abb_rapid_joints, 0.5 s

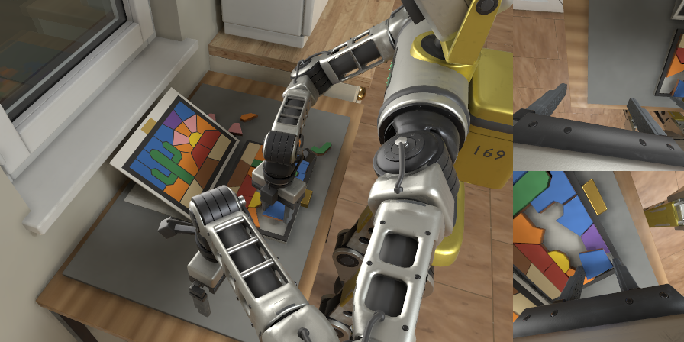R joints 51 -1 -86 98 -129 99 22, 273 91 65, 0 0 -100, -95 30 0, 51. L joints 57 90 -68 132 -98 81 33, 296 341 170, 1 0 -100, -18 -98 0, 110. Torso joints 474. Base. Camera 132 637 839, 22 -63 -75, -94 -33 0
T_ROB_R: MoveAbsJ [50.7,-1.2,-85.8,98.2,-128.5,98.9,22.4], vmax, fine, tool0;
T_ROB_R: g_MoveTo 50.9;
T_ROB_L: MoveAbsJ [56.7,89.5,-67.9,131.7,-98.0,81.4,32.6], vmax, fine, tool0;
T_ROB_L: g_MoveTo 110.0;
Set_torso [474.3];
Set_base [0.0,0.0,0.0];

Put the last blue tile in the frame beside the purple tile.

T_ROB_R: MoveAbsJ [50.0,-5.0,-87.3,93.7,-130.1,97.3,22.9], vmax, fine, tool0;
T_ROB_R: g_MoveTo 47.2;
Set_base [-0.1,0.0,0.0];
